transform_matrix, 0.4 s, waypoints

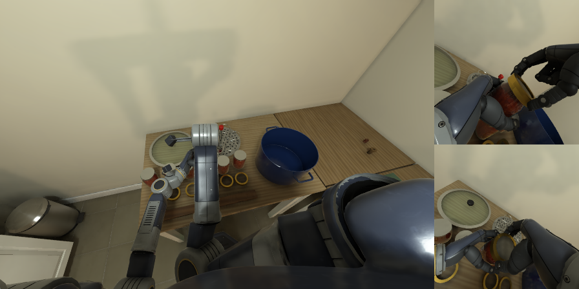R 471 -44 250, 0 0 -100, 99 -12 0, 63, tips 15 9 125, 24 86 125, 6 87 126, -10 43 56, -22 42 51. L 473 -63 188, 0 -100 -7, -100 0 0, 81, tips 15 -3 125, 21 -104 125, 4 -93 125, -12 -94 122, -28 -94 108. Base. Camera 106 -16 743, 60 -14 -79, -23 -97 0
right matrix: 0.118 0.993 -0.003 0.471 0.993 -0.118 -0.003 -0.044 -0.004 -0.003 -1.000 0.250; gripper: 0.063; thumb: 0.015 0.009 0.125; index: 0.024 0.086 0.125; middle: 0.006 0.087 0.126; ring: -0.010 0.043 0.056; little: -0.022 0.042 0.051
left matrix: 0.001 -1.000 0.002 0.473 -0.068 -0.002 -0.998 -0.063 0.998 0.001 -0.068 0.188; gripper: 0.081; thumb: 0.015 -0.003 0.125; index: 0.021 -0.104 0.125; middle: 0.004 -0.093 0.125; ring: -0.012 -0.094 0.122; little: -0.028 -0.094 0.108
base: 0.000 0.000 0.000

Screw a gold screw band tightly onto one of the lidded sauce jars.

right matrix: 0.118 0.993 -0.003 0.471 0.993 -0.118 -0.004 -0.044 -0.004 -0.002 -1.000 0.251; gripper: 0.048; thumb: 0.017 0.044 0.118; index: 0.022 0.069 0.124; middle: 0.006 0.069 0.122; ring: -0.011 0.043 0.056
left matrix: 0.003 -1.000 0.013 0.473 -0.066 -0.013 -0.998 -0.063 0.998 0.002 -0.066 0.188; gripper: 0.073; thumb: 0.015 -0.007 0.125; middle: 0.004 -0.085 0.125; ring: -0.012 -0.086 0.122; little: -0.028 -0.086 0.109
base: 0.001 0.000 0.000
